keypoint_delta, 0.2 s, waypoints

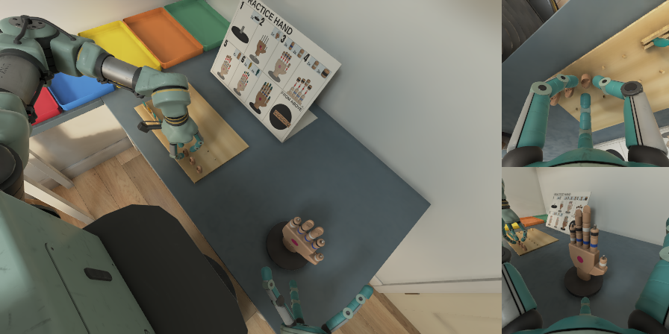R 179 526 33, 16 0 99, 85 50 -14, 142, tips 0 -109 127, 96 55 129, -96 55 129. L -130 644 390, 0 100 0, -61 0 79, 27, tips 0 21 146, 18 -11 146, -19 -10 147. Base. Camera 690, 10 88 46, 99 -11 0

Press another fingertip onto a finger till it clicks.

R500500500t500500500i500500500m500500500 L500517501t500500500i500500500m500500500 B500500500
